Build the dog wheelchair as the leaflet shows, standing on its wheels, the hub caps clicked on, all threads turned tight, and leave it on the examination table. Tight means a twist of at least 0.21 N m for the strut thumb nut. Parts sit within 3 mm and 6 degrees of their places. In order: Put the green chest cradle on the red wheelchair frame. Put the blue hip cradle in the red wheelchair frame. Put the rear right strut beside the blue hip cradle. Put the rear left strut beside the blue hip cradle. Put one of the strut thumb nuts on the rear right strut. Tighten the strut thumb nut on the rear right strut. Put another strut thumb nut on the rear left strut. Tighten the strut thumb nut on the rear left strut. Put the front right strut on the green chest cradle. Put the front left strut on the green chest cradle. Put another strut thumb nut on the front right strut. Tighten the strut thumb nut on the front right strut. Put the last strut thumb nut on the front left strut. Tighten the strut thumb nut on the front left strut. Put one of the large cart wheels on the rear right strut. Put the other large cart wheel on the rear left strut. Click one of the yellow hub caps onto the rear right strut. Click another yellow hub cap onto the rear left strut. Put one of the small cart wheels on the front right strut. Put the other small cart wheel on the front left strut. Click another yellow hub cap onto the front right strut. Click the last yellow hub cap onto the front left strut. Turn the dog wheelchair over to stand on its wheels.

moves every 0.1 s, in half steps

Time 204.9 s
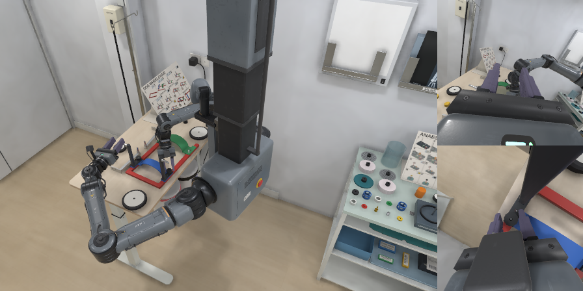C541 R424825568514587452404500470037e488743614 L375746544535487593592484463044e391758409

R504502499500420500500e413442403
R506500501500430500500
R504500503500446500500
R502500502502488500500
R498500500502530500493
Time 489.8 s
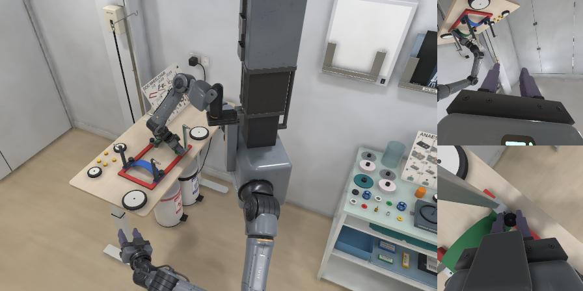C541 R438826612546587518538499408027e451706602 L409753421450516585419455462044e515765350

hold
hold
hold
hold
R489468494
R480442485498502502500
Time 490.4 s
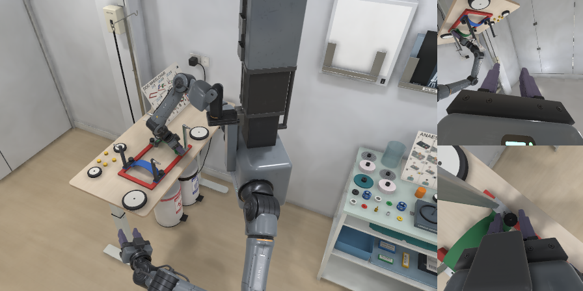C541 R438824611547587518537499407036e452704602 L409753421450516585419455462044e515765350

R483456459486514514500
R492484430472526524500
R484488415465532531500
R464474410465534533503
R447456414467536534500e594542568
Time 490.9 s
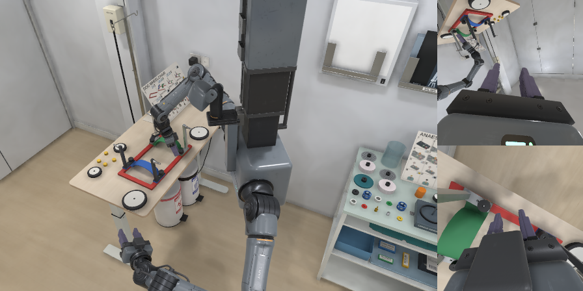C541 R431815593525596488517483403036e472702617 L409753421450516585419455462044e515765350

R436442420467536536504
R429428431469536534500
R421416443471538532500
R419408456471538532500
R422402469471538532500e535640511
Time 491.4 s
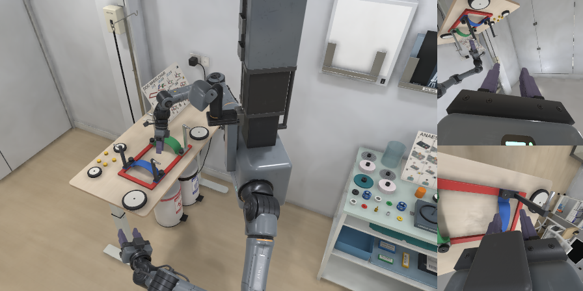C541 R411794576483590459492458410040e492725629 L409753421450516585419455462044e515766350

R426398484472540530500e522604499
R429394502474540529504e519562497
R433388519474542529500e513554494
R439386530472544528505e509554491
R448392543472544526500
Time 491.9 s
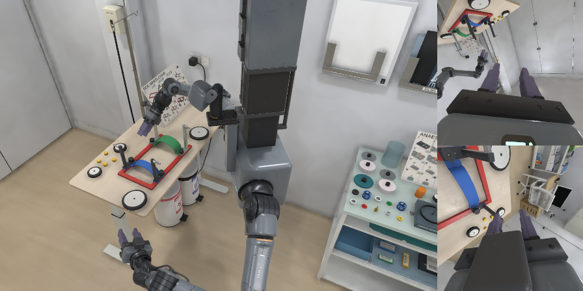C541 R391763577442567453476432431040e496746627 L409753421450516585419455462044e515766350

R457398559472546524507
R469408574473548522500
R482424586473548520500
R494442598473550516500
R507460608472552512500e526538487
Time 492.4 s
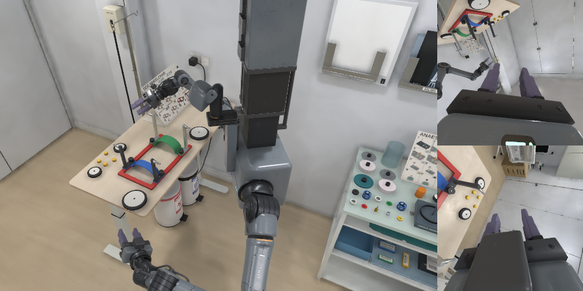C541 R385740599413542473468412465047e499759623 L409753421450516585419455462044e515766350

R520484614473552508500e532540486
R532506618473552504503e546534488
R541530613476550501500e550534487
R547548610478548497500
R553564600479546493500
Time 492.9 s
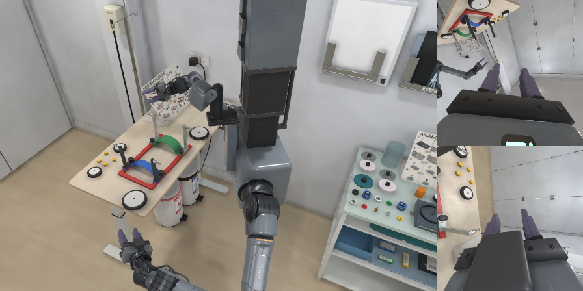C541 R395743631407536508464407505047e510770619 L409753421450516585419455462044e515766350

R558572591481544489500
R561582581484540488500
R564588574486538486500e546530476
R567594566486536484500e563512485
R570594560488534484500e561508484
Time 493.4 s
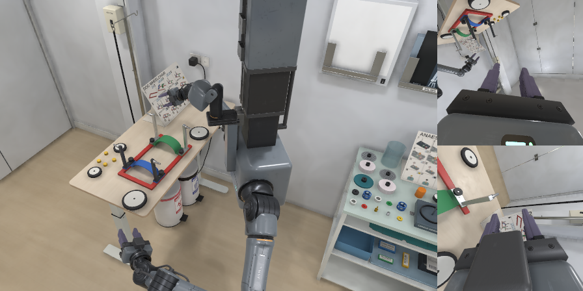C541 R412765652420549534462414535050e523778613 L409752421450516585419455462044e515765350

R573594555490534482500e549516479
R574594549490532482500
R577594543490530482500
R582594538491530481500
R584594532493530479500
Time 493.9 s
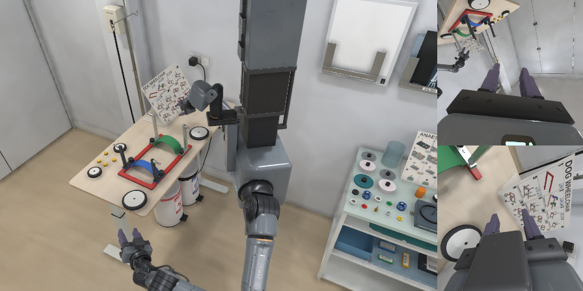C541 R434791665442565549463425554050e535783605 L409753421450516585419455462044e515765350

R587594530493528477500
R587592524495526477500
R584588520497524479500
R559574512498516486500
R526556504499508494500
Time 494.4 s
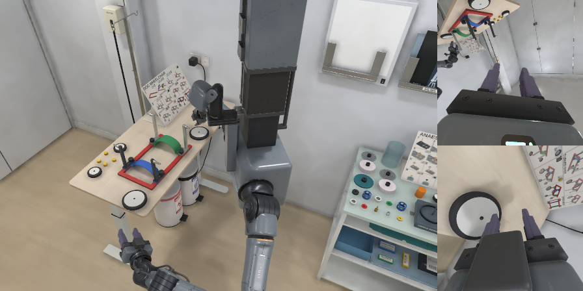C541 R456816671467576556463435566050e544785598 L409753421450516585419455462044e515765350

R506530501
R500510500
hold
hold
R498518500
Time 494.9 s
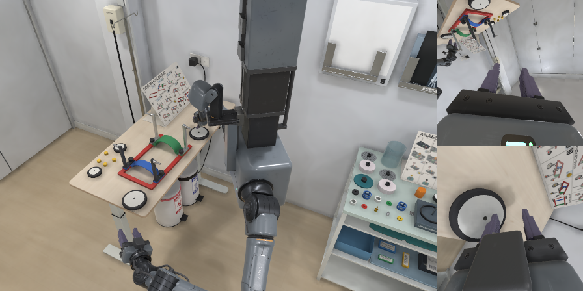C541 R457820671469576557464435567050e546786597 L409753421450516585419455462044e515766350

R498536502
R500534502
R500520500
R498508500500500500500
hold
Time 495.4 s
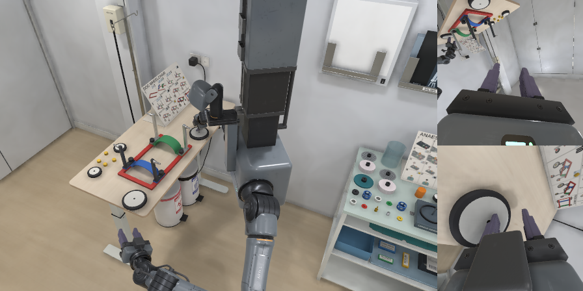C541 R456825672469576557463435567050e547785596 L409753421450516585419455462044e515765350

hold
R513508508
R528508518
R535508521
R538508519
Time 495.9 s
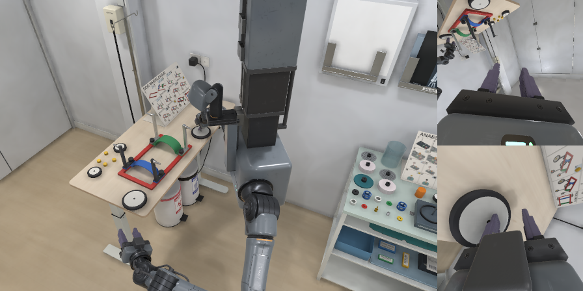C541 R461825675468576557464435567050e549784596 L409753421450516585419455462044e515766350

R538508519
R537508521
R537508521
R537508521
R537508521
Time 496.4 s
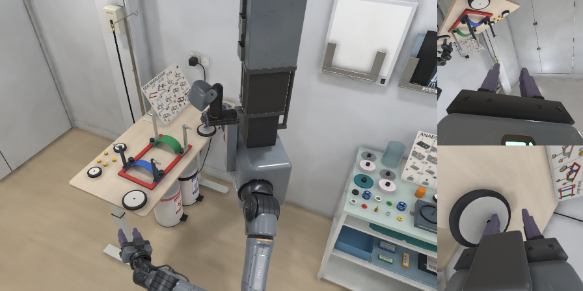C541 R469825681468576557464435567050e554782595 L409753421450516585419455462044e515766350

R539508522
R537508521
R536508519
R525508512
hold
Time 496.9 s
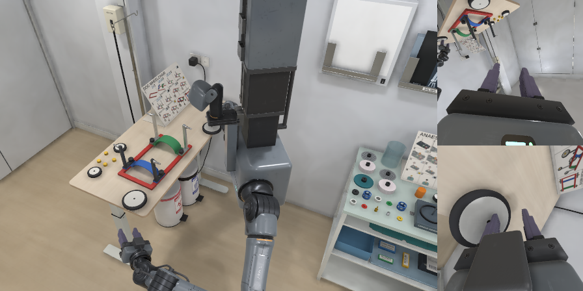C541 R478825686468576557464435567050e557780595 L409753421450516585419455462044e515765350

hold
R508496489506500503500
R514484474513500506500
R526484447524500514500
R536490428535498521500
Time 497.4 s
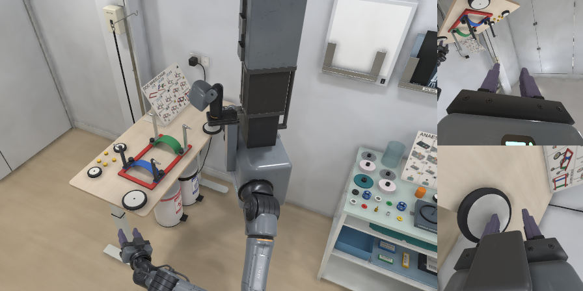C541 R481823680465568564467427559050e564782584 L409753421450516585419455462044e515766350

R546492416543500526500
R548494420545500526500e532526329
R532512444547500527500
R518534470547500527500
R510548483547502527500
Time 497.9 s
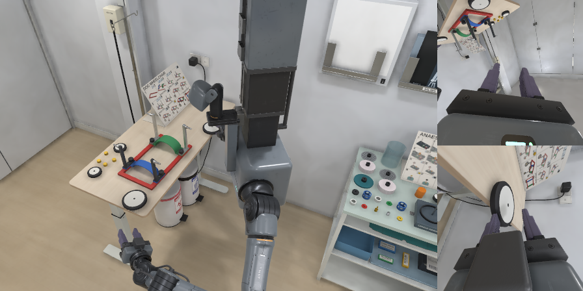C541 R490826663453527584487404524050e569790546 L409753421450516585419455462044e515765350

R506552489545502526500
R496538501532500517500
R487520518515500508460
R485506532506500503460
R484500530500500500460
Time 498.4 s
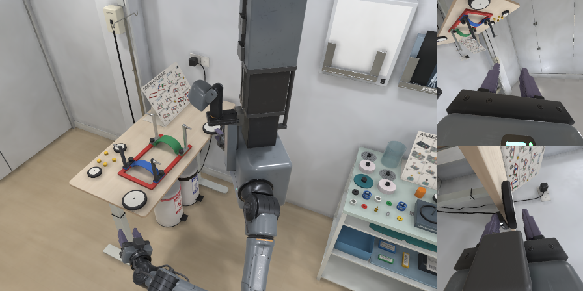C541 R489834665452499587500400499050e558798546 L409753421450516585419455462044e515765350

R490500517
hold
R500502500500500500460
R500500500
hold
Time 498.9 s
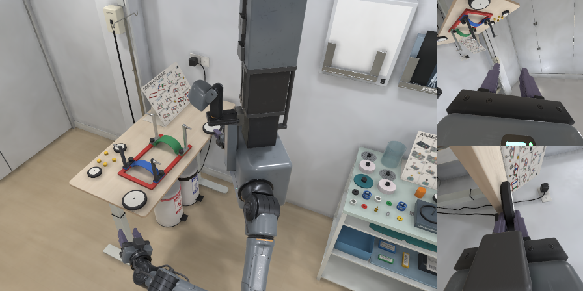C541 R488834667452500588500400500019e557799548 L409753421450516585419455462044e515765350

hold
R496466497499498504500
R489428492501492508500
R470400486501480520500
R449388477500468532500
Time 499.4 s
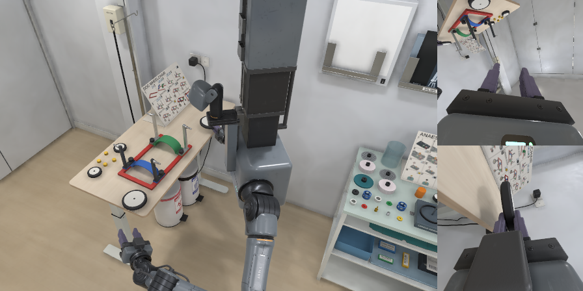C541 R483817665443495582511401501019e562795547 L409753421450516585419455462044e515765350

R434386468497460536500
R428392464495458534500
R423400459492456529500
R417406456490454525500
R413412456487452520500
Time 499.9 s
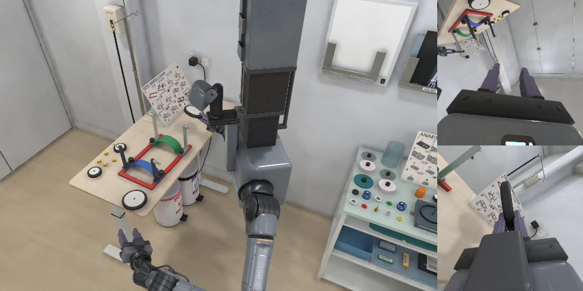C541 R461789654418480553534408519019e567790557 L409753421450516585419455462044e515765350

R408418453485450518500
R404426450484450512500
R402434448483448506500
R401442446480448501500
R399448445480450495500
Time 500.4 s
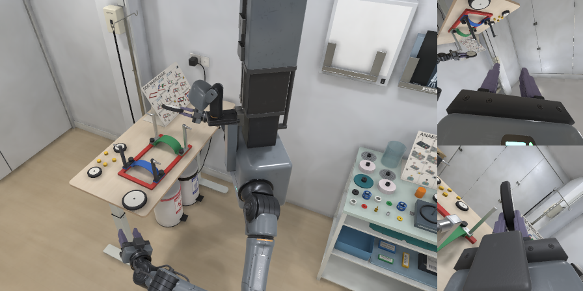C541 R434771640403480512523417550019e563786580 L409753421450516585419455462044e515765350

R395454443481452489500
R395462441480452485500
R393472441479452479500
R395478439482454473500
R396484437482458467500
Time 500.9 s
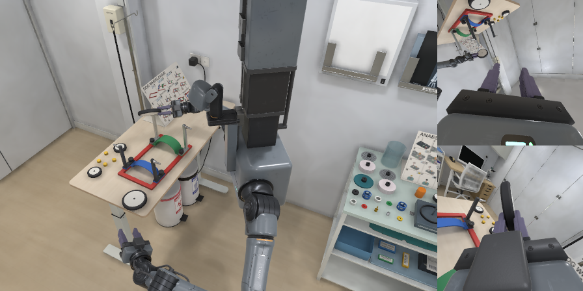C541 R404763623405498469480428567019e543775609 L409753421450516585419455462044e515765350

R398494437485460462500
R402504438488464458500
R408510439490468454500
R421516444494474455500
R436518455498480459500
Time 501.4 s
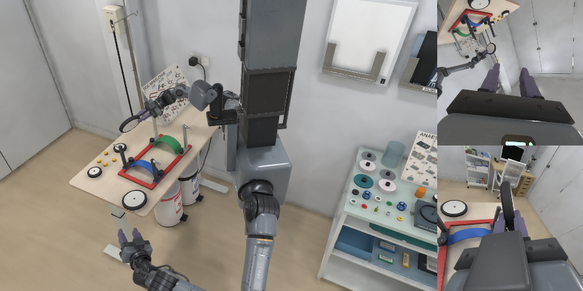C541 R379765607425530441434454560019e509750628 L409753421450516585419455462044e515765350

R454518465500486468500
R469514477503492478500
R485508490501496490500
R496502497
hold
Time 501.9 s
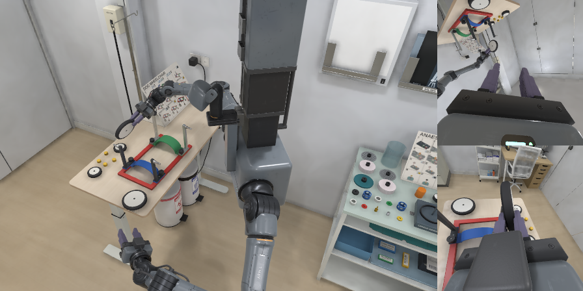C541 R373768603434540437425464555019e496734629 L409753421450516585419455462044e515765350

hold
B501499500
B508495499
B521487498
B532479497
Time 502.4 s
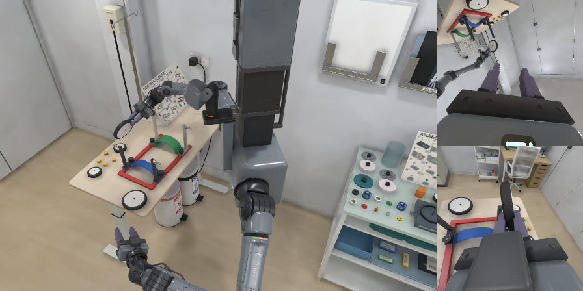C541 R368769606433540437425464556019e492734631 L403753424451517585419455462044e510765352

B537475497
B535478497
B525484498
B510493499
hold
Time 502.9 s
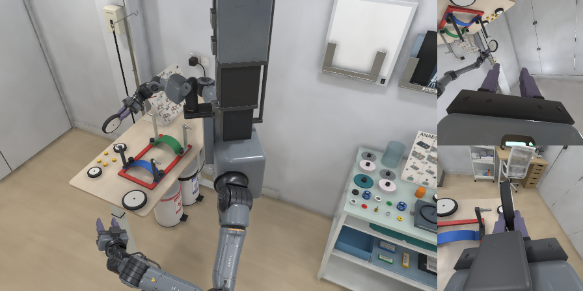C541 R353768615433540438426463556019e477734639 L387752433452516586419455463044e492765360

hold
hold
hold
hold
hold
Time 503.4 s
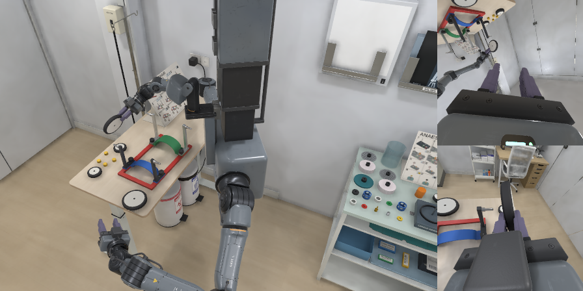C541 R355768615433540438426464556019e478734639 L388753432451516586419455463044e493765360

hold
hold
R482510501499502492500
R463522503499506480500
R449528503504506472500
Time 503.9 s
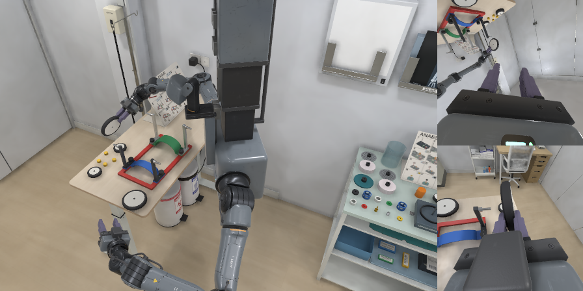C541 R349771615436547439424472558019e473726638 L388753432451516586419455463044e493765360

R446538494507502467500
R452548471510498459500
R465552451514494456500
R488542440516490460500
R513532439513488467500
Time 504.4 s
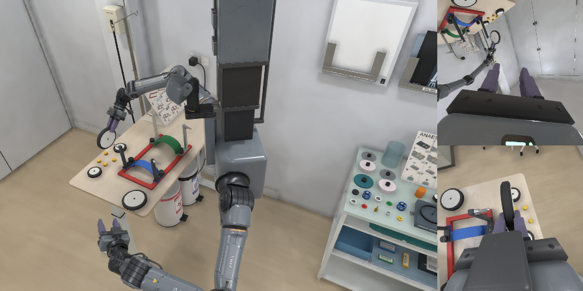C541 R341784604462573443415496552019e444708623 L388753432451516586419455463044e493765360

R530516456506492483500
R536504473503498494500
R524500487
hold
R500498500
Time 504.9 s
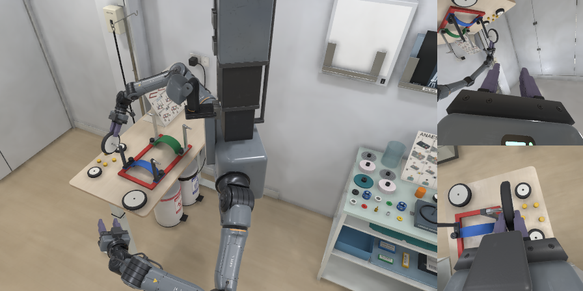C541 R346785598468576444413500550019e445704623 L388753432451516586419455463044e493765360

hold
hold
R503500496498498500500
R505502491498496500500
R507502491
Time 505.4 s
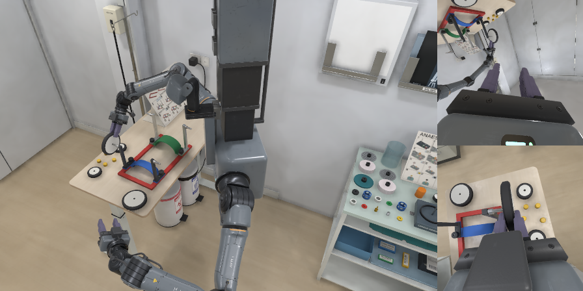C541 R347786597469576443413500549019e445704623 L388753432451516586419455463044e493765360

R509500493
R513498494500500500500
R515498492
hold
R505500497
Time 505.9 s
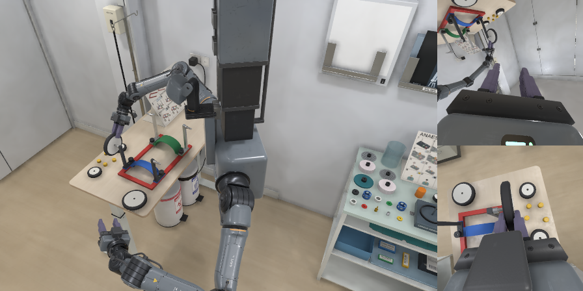C541 R350785596469576444413500549019e447703624 L388753432451516586419455463044e493765360

hold
hold
R507500495
R514500490
R518500488
R518500488500500500516
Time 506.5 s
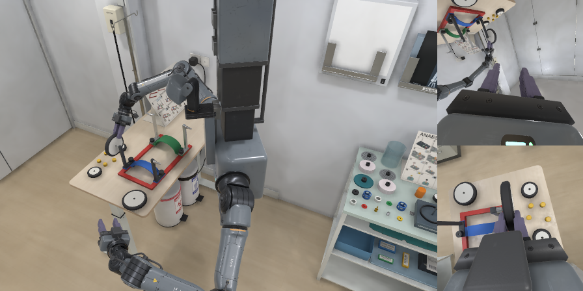C541 R353785594469577444413500549019e450703625 L388753432451516586419455463044e493765360

R513500492
R511500493
hold
hold
hold
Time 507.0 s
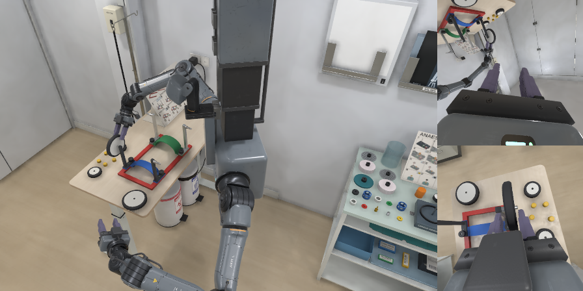C541 R355785593469577444413500549035e452702627 L388753432451516586419455463044e493765360

hold
hold
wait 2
R510478518 L498516530489510509500
R519456535500502500500 L497532562477520517500
R519452551502520502500 L493542592473526520500
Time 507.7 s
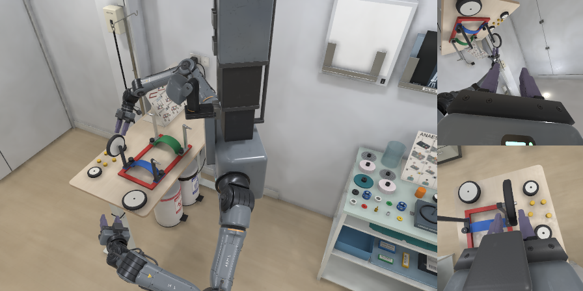C541 R358779598467577445414499551035e456701628 L388757441459522588420445476044e488765361

R520466557504540503500 L493550608471528522503
R519482549502544502500 L492552614470528524500
R513490534497538504500e563576539 L492554616471528522500
R505494521495528503500e542576528 L490552616471526520500
R501496508495518503500e524544514 L490552614473524520505
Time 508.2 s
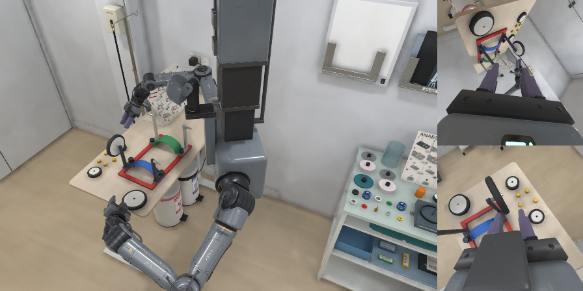C541 R361775608448574459436498577035e473715638 L386772473476539589433427514049e465767373

Re511518506 L488554613473522518500
L490556614473522518500
L488558611475524519500
L489560608475524519500
L491564606475522521500
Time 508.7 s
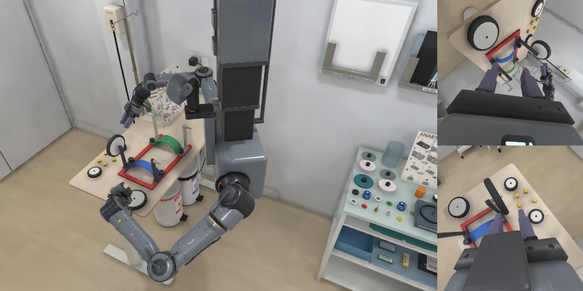C541 R361775608447574459438498578035e474717638 L383788505487557581455423546049e444766395

L490568604473522520500
L488574599473524520500
L489578595473524520500
L490582583473524520500
L493578568475522519500
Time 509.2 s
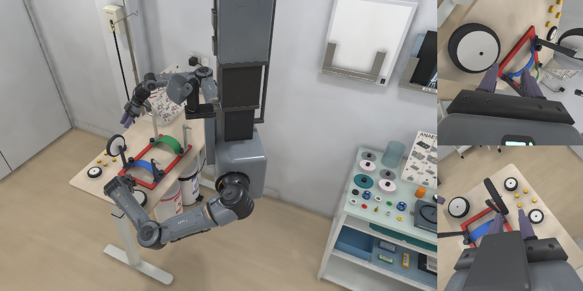C541 R361775608447574459438498578035e474717638 L381810530492574567484433572049e432761422

L494568540484514512500
L496554514493504505500
L500534500
hold
hold
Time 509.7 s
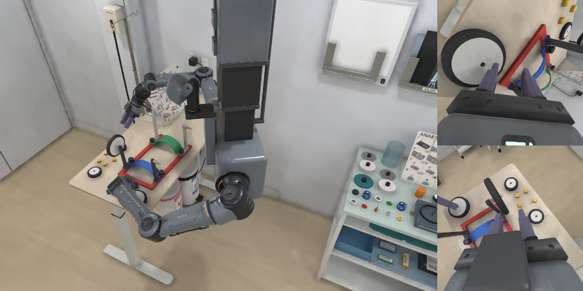C541 R361775608447574459438498578035e474717638 L381820534492577564490436576049e431761431

hold
L502518502
L503536505
L503534505
L502522500
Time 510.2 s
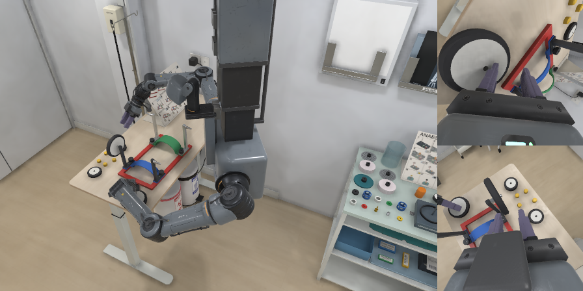C541 R361775608447574459438498578035e474717638 L381826535492577564490436576049e432764432

L500510498
hold
hold
hold
L494506487
L487506474
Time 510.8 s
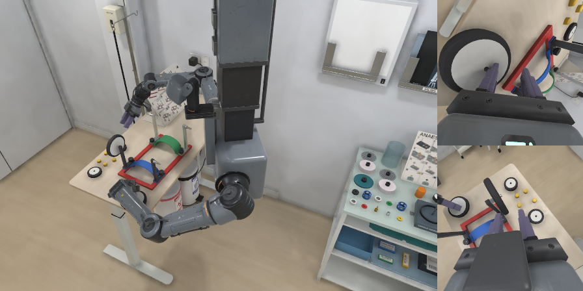C541 R361775608447574459438498578035e474717638 L380826533491576564490436576049e432764432

L485506466
L486506468
L486506468
L486506470
L491506479
